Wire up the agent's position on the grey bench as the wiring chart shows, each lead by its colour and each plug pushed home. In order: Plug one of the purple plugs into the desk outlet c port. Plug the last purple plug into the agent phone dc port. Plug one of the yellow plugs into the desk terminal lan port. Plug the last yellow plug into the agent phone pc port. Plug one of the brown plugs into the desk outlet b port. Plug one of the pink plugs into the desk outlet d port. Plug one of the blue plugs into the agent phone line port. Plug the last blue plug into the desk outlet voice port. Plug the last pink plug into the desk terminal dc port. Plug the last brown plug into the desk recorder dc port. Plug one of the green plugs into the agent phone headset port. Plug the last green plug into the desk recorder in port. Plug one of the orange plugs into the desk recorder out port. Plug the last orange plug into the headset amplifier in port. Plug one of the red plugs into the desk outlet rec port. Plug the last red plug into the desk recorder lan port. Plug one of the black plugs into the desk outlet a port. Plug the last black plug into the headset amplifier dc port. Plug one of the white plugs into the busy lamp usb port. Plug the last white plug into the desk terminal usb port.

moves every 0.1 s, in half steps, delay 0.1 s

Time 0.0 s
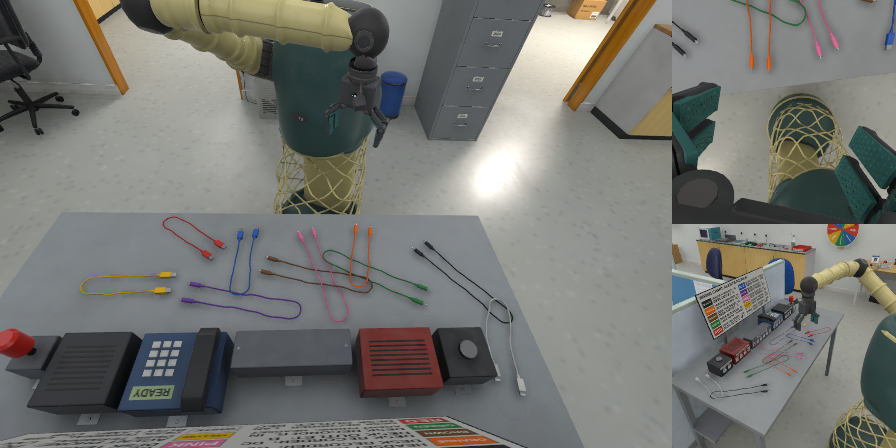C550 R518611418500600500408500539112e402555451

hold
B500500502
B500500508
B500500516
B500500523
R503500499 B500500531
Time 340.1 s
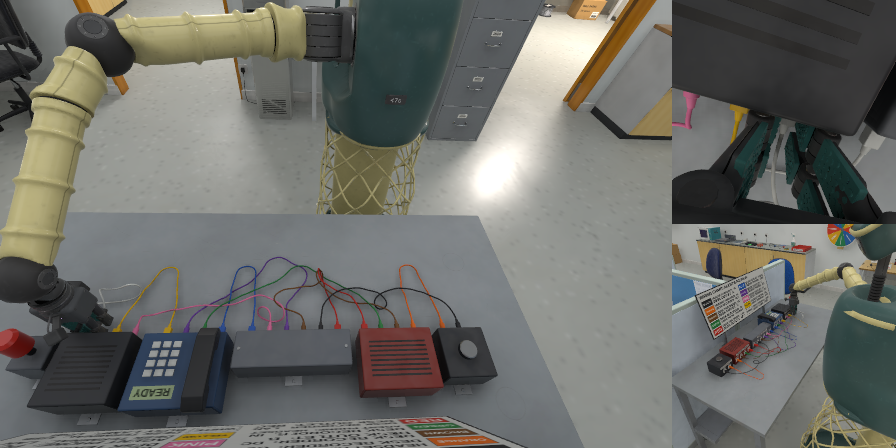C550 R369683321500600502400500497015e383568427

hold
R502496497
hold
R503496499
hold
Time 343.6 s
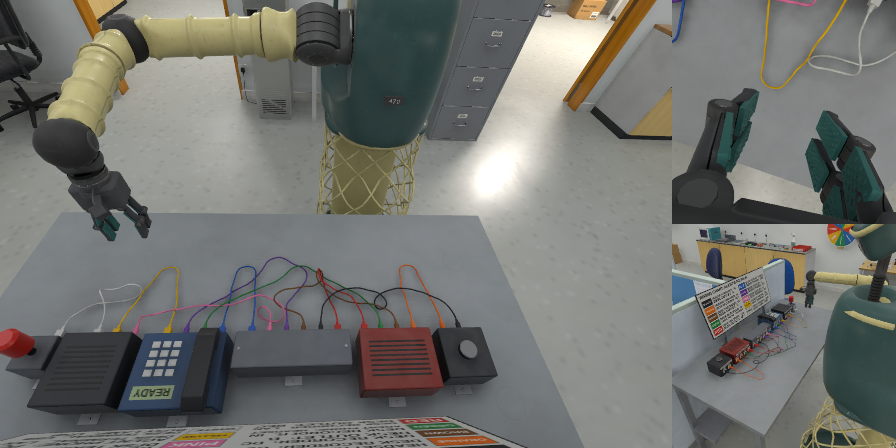C550 R386644366500600500401500484058e366585484

hold
hold
R502500501502500501497
hold
hold
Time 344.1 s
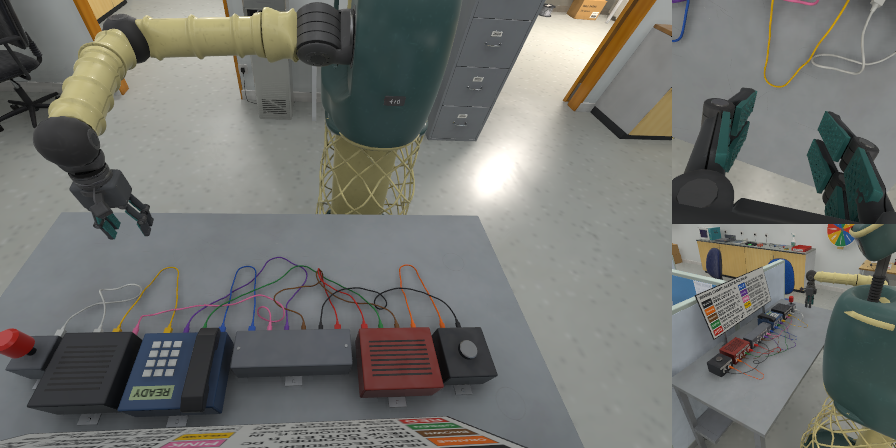C550 R386643366500600500401500484060e366585484

hold
hold
R500502500
hold
R498502499
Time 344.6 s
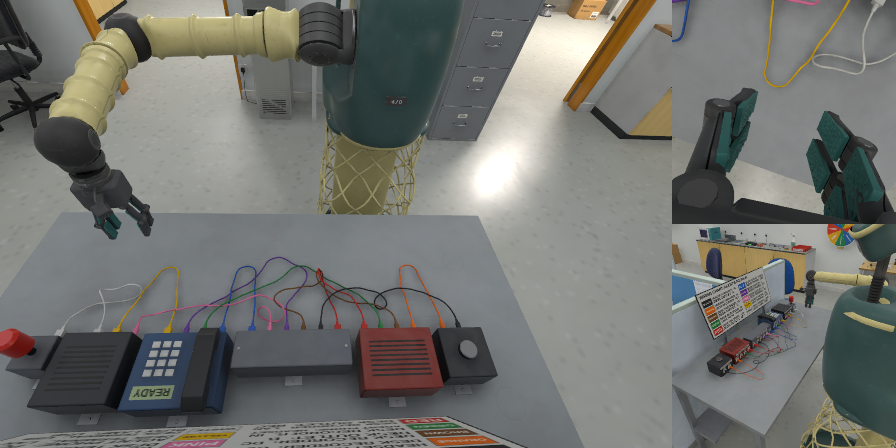C550 R386643366500600501401500484060e366585484

hold
R498502499
hold
hold
hold
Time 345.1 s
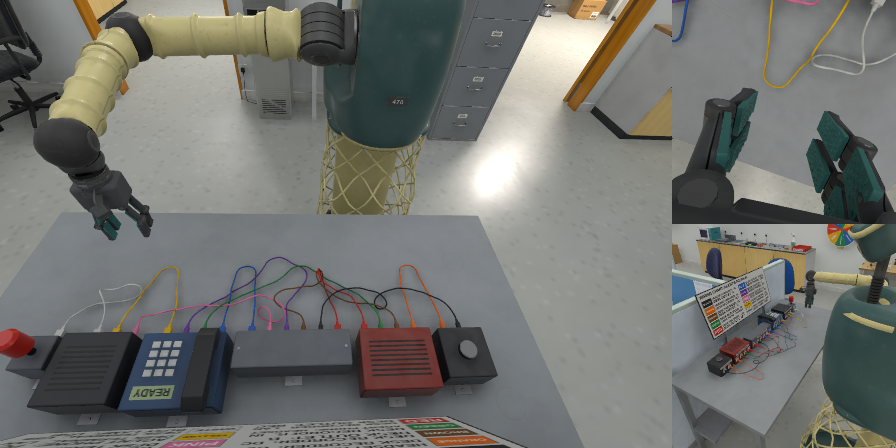C550 R386644366500600501401500484060e366585484

hold
hold
hold
hold
hold
hold
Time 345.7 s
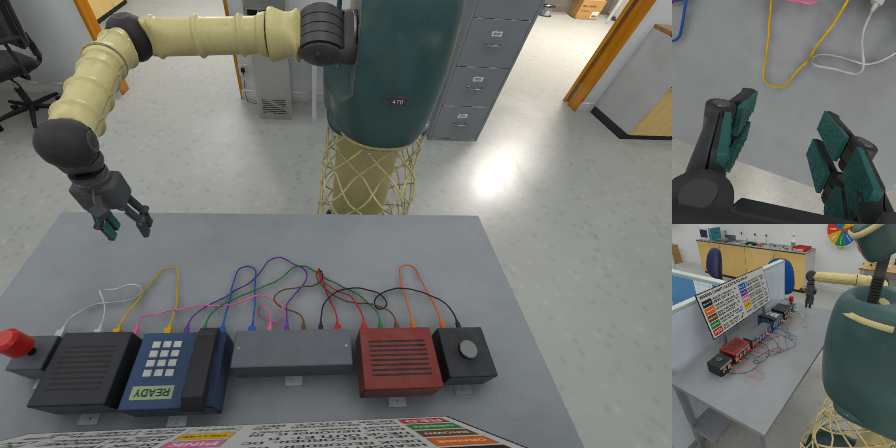C550 R386644366500600500401500484060e366585484

hold
hold
hold
hold
hold
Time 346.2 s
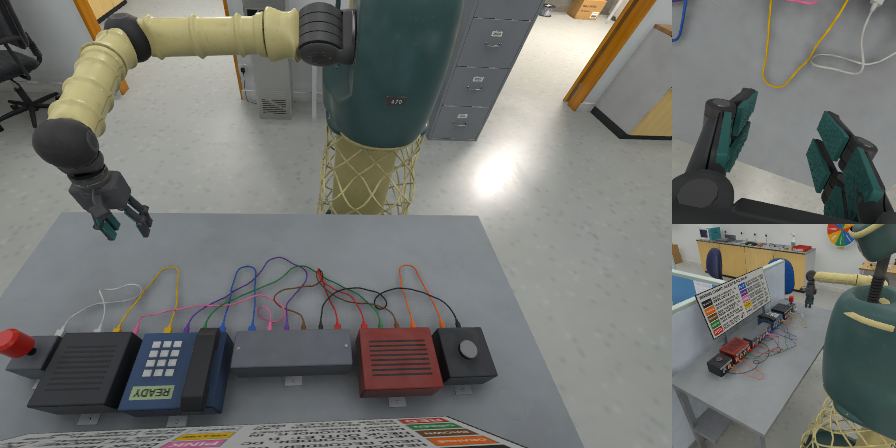C550 R386644366500600500401500484060e366585484

hold
hold
hold
hold
hold
hold
hold
hold
R502500501
done
